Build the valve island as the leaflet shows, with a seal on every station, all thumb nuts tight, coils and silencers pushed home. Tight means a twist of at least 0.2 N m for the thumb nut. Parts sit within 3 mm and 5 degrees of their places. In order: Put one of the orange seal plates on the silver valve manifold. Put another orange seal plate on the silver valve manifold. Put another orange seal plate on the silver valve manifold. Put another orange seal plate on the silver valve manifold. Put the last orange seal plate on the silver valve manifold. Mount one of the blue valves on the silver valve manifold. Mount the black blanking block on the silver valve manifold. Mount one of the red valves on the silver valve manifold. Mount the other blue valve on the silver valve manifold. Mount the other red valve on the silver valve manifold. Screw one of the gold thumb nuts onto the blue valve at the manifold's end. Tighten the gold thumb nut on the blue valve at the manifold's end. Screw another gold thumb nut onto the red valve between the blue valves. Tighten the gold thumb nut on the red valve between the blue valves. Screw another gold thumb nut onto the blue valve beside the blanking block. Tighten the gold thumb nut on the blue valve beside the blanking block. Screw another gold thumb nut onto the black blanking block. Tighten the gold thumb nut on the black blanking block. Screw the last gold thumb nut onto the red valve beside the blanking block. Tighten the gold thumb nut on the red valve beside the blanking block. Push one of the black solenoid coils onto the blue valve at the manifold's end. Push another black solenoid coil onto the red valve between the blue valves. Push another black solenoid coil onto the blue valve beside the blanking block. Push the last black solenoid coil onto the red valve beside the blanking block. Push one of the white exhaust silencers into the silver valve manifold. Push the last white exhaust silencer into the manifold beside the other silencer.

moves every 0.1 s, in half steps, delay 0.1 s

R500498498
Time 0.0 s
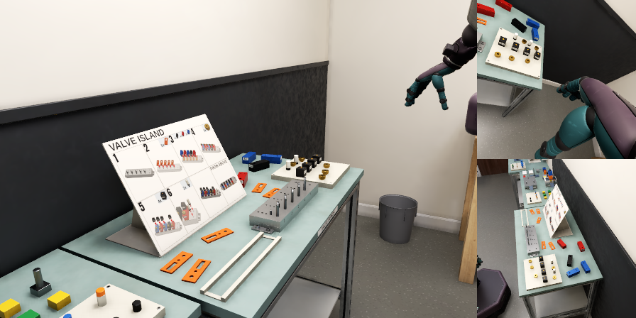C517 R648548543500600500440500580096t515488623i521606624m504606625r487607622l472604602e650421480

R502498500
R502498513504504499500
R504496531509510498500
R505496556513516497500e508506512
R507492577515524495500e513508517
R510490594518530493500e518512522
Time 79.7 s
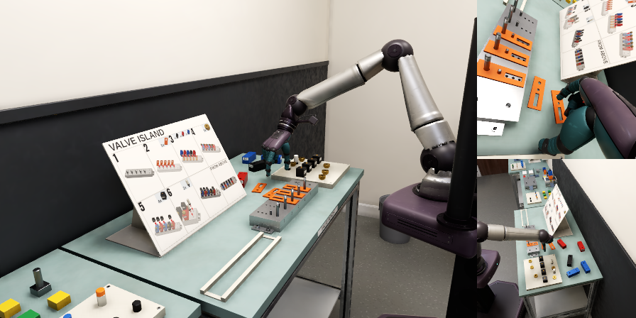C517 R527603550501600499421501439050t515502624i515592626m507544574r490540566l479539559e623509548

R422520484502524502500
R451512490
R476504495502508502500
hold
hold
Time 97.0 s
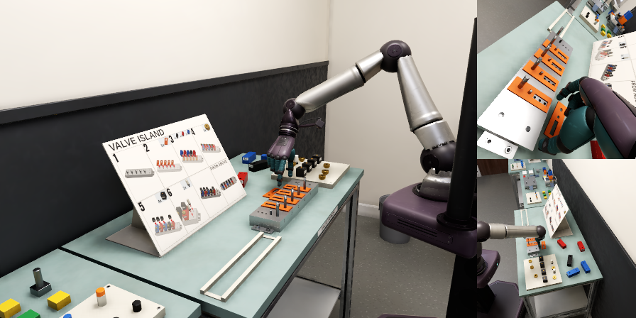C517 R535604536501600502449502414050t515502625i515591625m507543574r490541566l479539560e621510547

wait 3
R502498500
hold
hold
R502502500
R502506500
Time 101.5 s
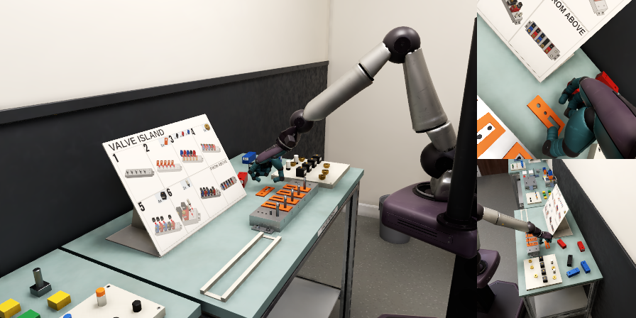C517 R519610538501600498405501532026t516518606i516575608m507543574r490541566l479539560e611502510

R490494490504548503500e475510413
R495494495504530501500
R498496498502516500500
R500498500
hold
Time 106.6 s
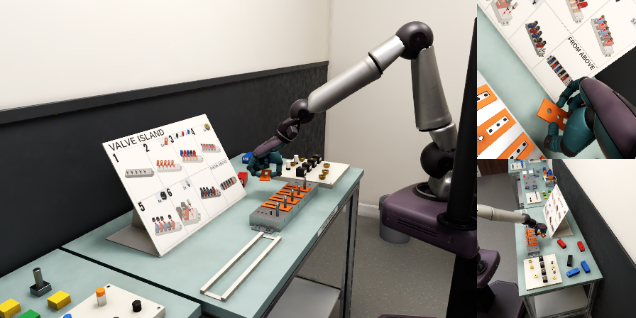C517 R518598519501600500400501509016t517525607i518567608m507545563r490543556l478541551e619499512

R507490353496386499500
R507494353494386499500
R508496361494392499500
R507498373494404499500
R506498399496424499500
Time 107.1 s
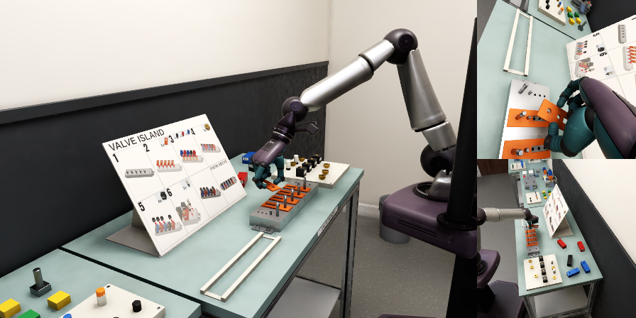C517 R518596491502600500422502438016t517525607i518567608m507545563r490543556l478541551e614503527

R504498429498448500500
R504502460498470500500
R504506480
R504510493498494500500
R502510498
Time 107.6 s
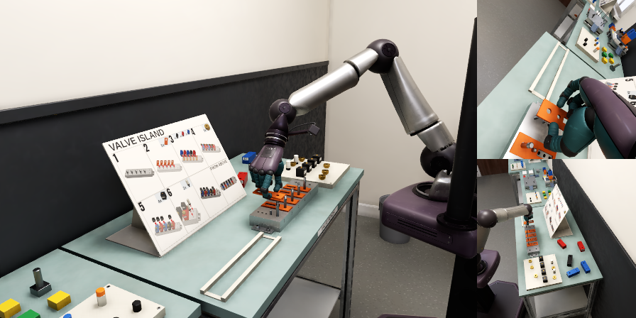C517 R519597477503600499449501414016t517525607i518567608m507545563r490543556l478541551e604510531

hold
hold
hold
hold
R502502500
R502504500498500500500
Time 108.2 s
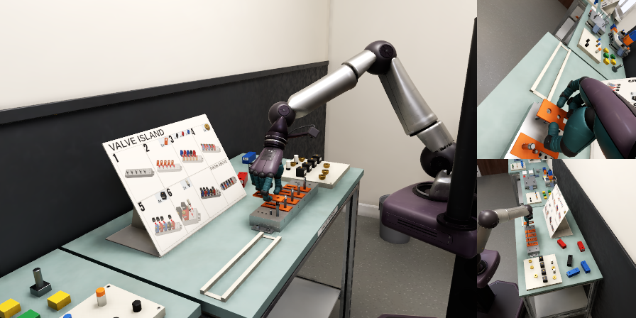C517 R519598477503600499450500413016t517525607i518567608m507545563r490543556l478541551e604510532

R502506500498500498500
R502506500
hold
hold
R502500500
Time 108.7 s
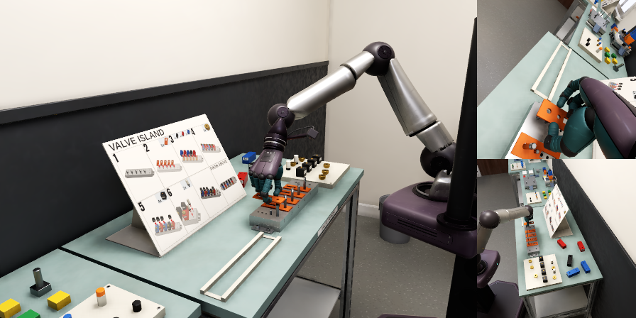C517 R519599477504600498450500413016t517525607i518567608m507545563r490543556l478541551e603511532

R502502500
R502506500
R502510500
R504510501
hold
hold
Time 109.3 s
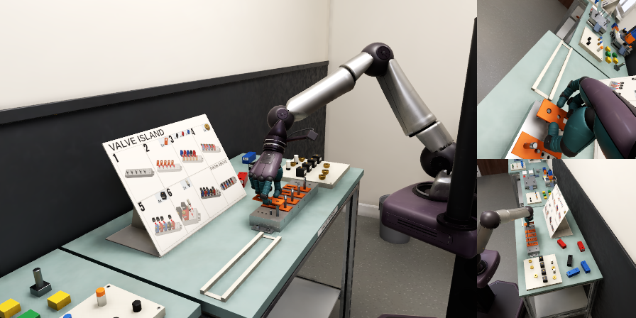C517 R519601477504600498450500413016t517525607i518567608m507545563r490543556l478541551e602511533

R502500498
hold
hold
R502500500
R502502500
R502506500
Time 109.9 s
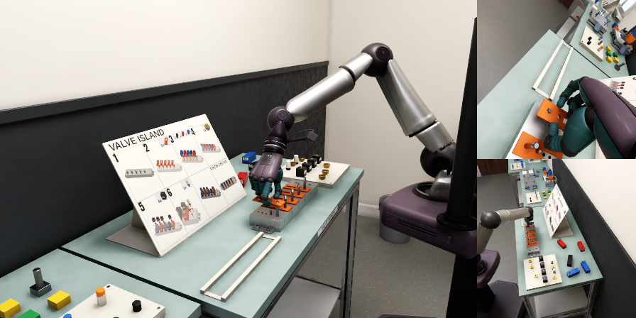C517 R519601477504600498450500413016t517525607i518567608m507545563r490543556l478541551e602512533

R502510498
R504512499
R504514499
R504514499
R502514500
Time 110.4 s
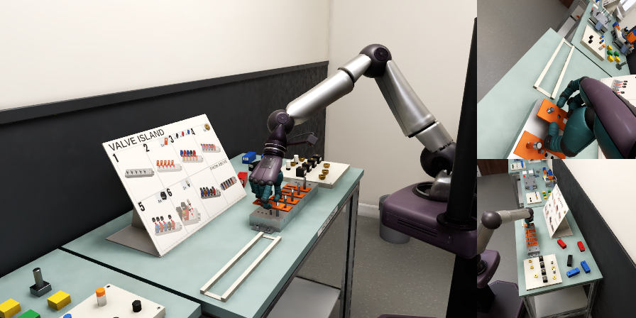C517 R519604477504600498450500413016t517525607i518567608m507545563r490543556l478541551e601512533

R502514498
R502514498
R502514498
R502514500
R502514500
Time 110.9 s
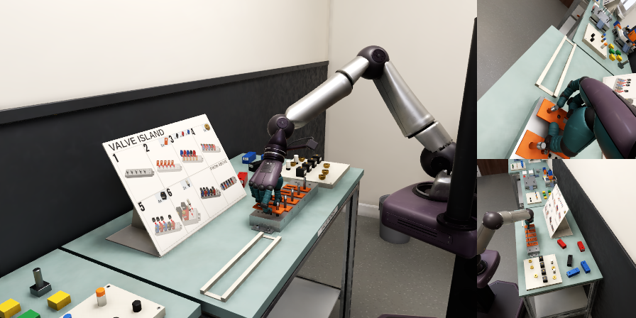C517 R519607477504600498450500413016t517525607i518567608m507545563r490543556l478541551e600513534

R502514500
R502510498
hold
hold
R504500501
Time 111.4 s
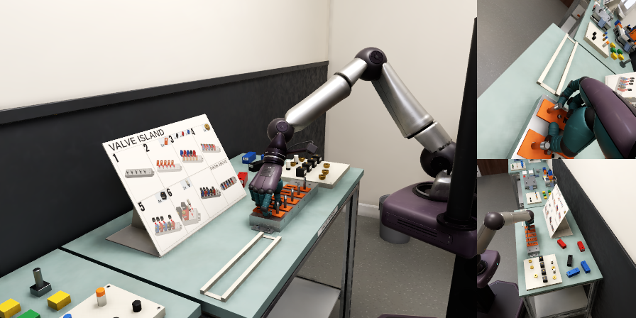C517 R519609477504600498450500413016t517525607i518567608m507545563r490543556l478541551e598515534

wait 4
Rt500504498i501495498
R502498500t500499500i500499500
Rt500498500i500502500
Rt499495500i499504500
hold
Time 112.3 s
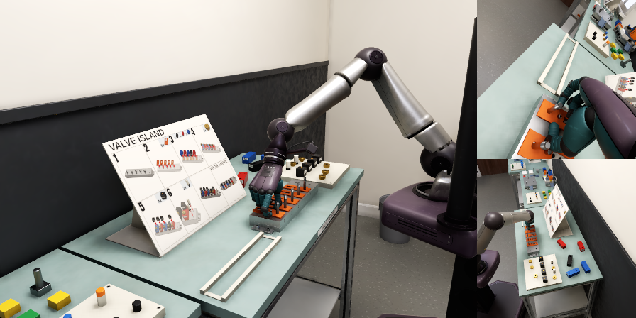C517 R519609477504600498450501413016t517525607i518567608m507545563r490543556l478541551e598514534

hold
Ri500501500
Rt499496501
Rt499495501
hold
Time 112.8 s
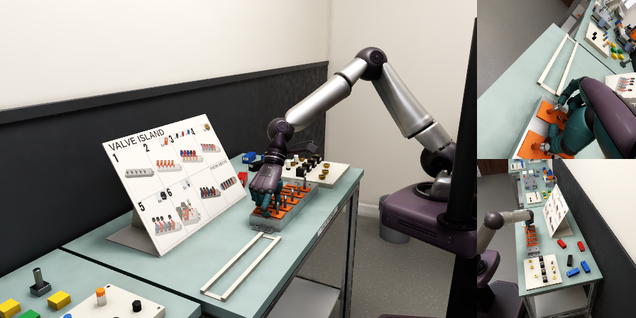C517 R519609477504600498450501413020t517523606i517572608m507545563r490543556l478541551e598514534

R504498503
R504496503t499495500
R504484503t499495500
R504468503t499495500
R502448500
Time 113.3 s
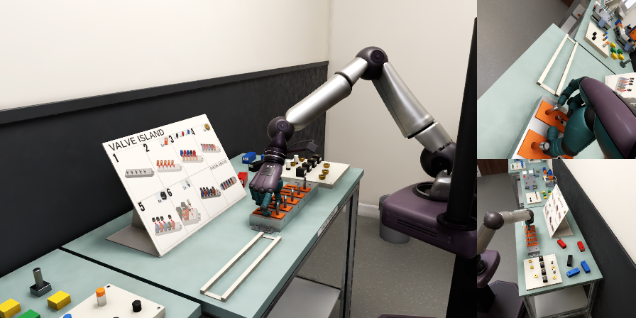C517 R519608477504600498450501413025t516518607i517572608m507545563r490543556l478541551e599514534

R502432498t501503500m500499505r500500503l500499502e526476483
R502426498t501505499m500498507r500499503l501498505e528476481
R502428500i500500499m500499509r500498507l500499504e526478483
R502442500r500499504e519484488
R502460500t500501500m500501504l500500502e512490492
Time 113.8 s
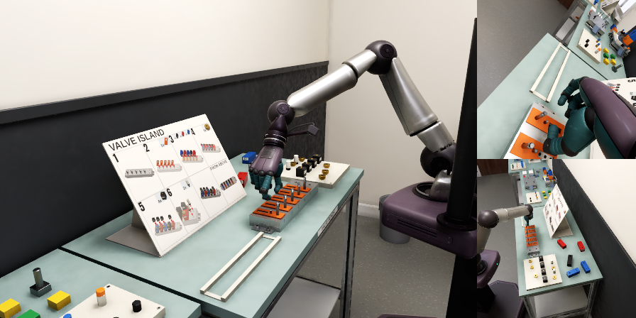C517 R519595477504600498450500413021t517521606i517572608m507543571r490541561l478540555e604510531

R502478500r500500502e505494495
hold
Rm500500501r500500502l500500502
Rr500500502
Rr500500502
Rl501500501
hold
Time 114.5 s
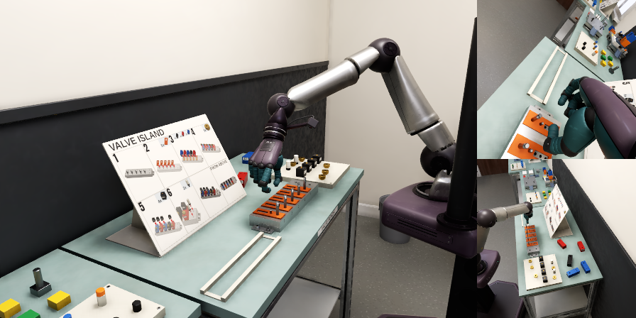C517 R519592477504600498450500413021t516522606i517572607m507544574r490541565l478540559e606508530

Rt501498504i499504506m499500504
Rt501489513i500514515m498504522
Rt500477517i503526516m498526543
Rt499471512i506527510m500551545
Rt499476504i505515503m501553528r500499501l500499501
Rt498487500i504507500m501538509
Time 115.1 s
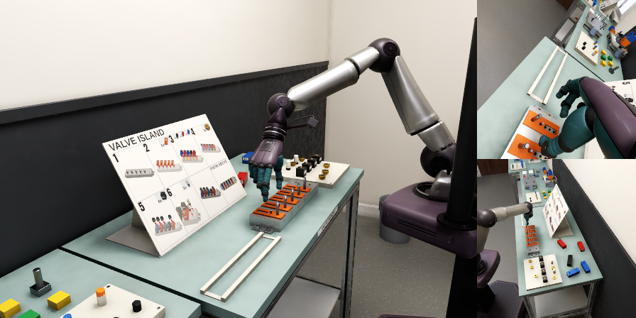C517 R519592477504600498450500413066t517501623i519598625m505566617r490541565l479540559e606508530

Ri502503499m501519500
hold
R504498501
R503498507500502500500
R505498517500504500500t500502501i501500500m500498500
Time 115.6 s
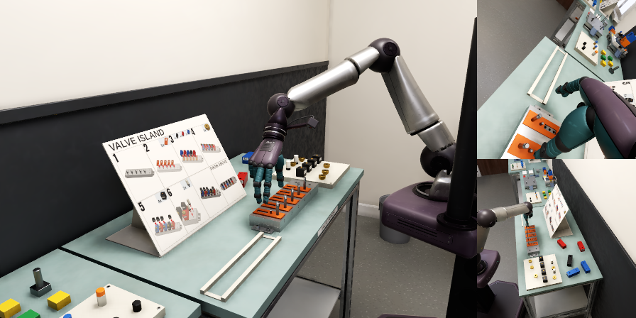C517 R519592477504600498450500413096t515488623i523603625m506606625r490540566l478539560e606508530

R507498544500512500500
R509498575500520500500
R513498609500530502500
R512498631500536502500
R514498644500540502500
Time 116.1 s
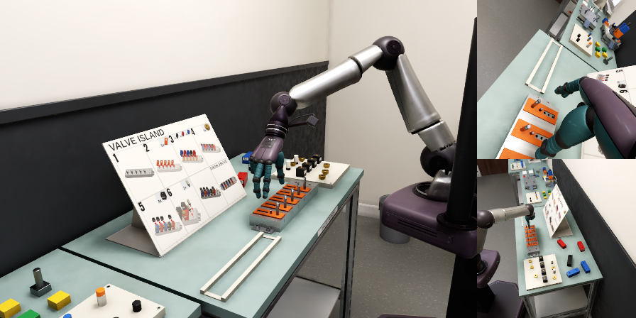C517 R520592487504600498442500418096t515490624i524602626m506604625r490540566l478539560e610507532

R515498648502540500500
R517500648502540500500
R516500650502540500500
R516500650502542500500
R514502650502542500500
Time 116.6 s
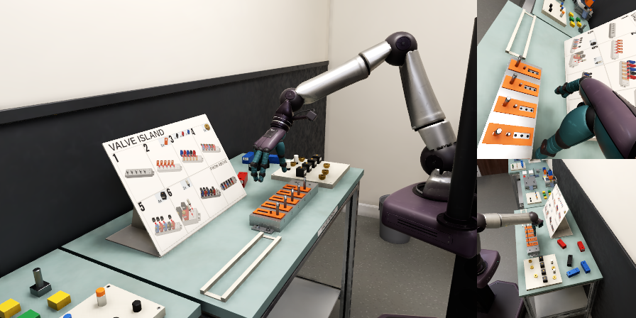C517 R522592519502600497421500439096t515490624i524601626m506604625r490540566l478539560e622504536

R514504650502542500500
R514506650502540500500
R516508650502540500500
R516510650502540500500
R516512650502542500500
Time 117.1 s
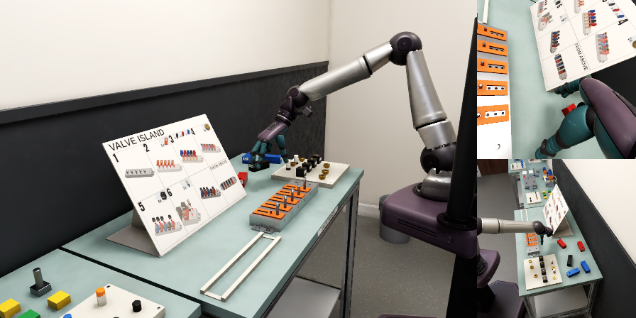C517 R524593546501600497408500461096t515490624i524601626m506604625r490540566l478539560e625504539

R516512650502542500500
R515512648502542500500
R514510650502540500500
R514510650504540501500
R514510650504540501500
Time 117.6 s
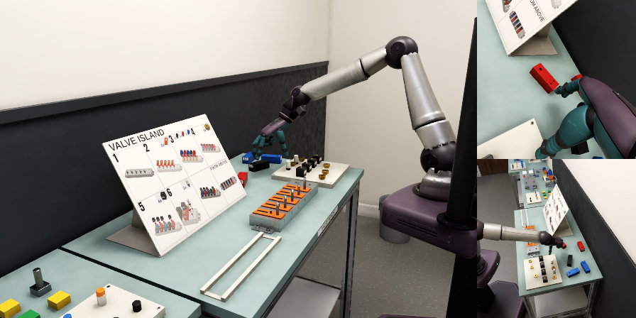C517 R527596578501600497400500491096t515490624i524601626m506604625r490540566l478539560e624509547

R514512650502542500500
R515510648502542500500
R514512642502540500500
R514510631502536500500
R512512602502528500500
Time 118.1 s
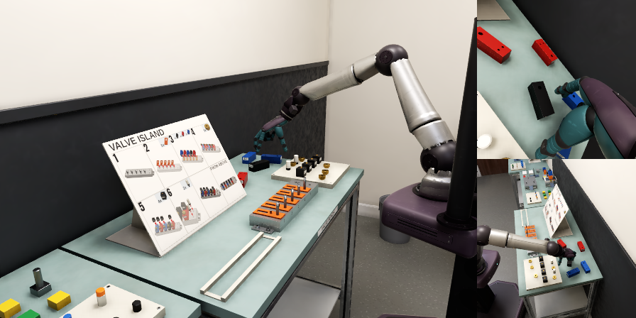C517 R530598608500600498402500519096t515490624i524601626m506604625r490540566l478539560e620515555

R510510573502520500500
R506510540502512500500
R504510519
R503510507
R502510502
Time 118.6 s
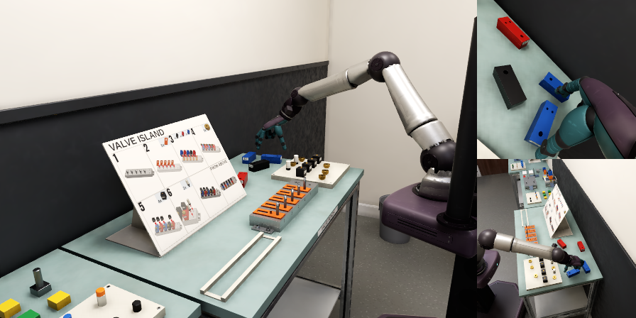C517 R531600620500600499405500530096t515490624i524601626m506604625r490540566l478539560e618518557

R502510500
R502510498
R502510498
R502508498
R502506498
